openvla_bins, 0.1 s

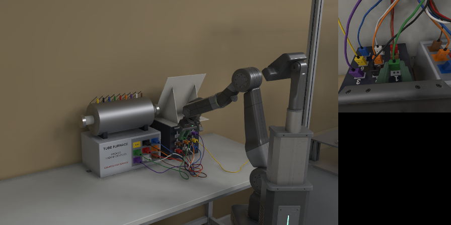R 76 131 2010, -31 73 61, -81 13 -57, 24. Base. Camera 781, 1 -97 -25

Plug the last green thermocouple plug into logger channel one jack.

127 128 129 128 128 127 0 128 128 128
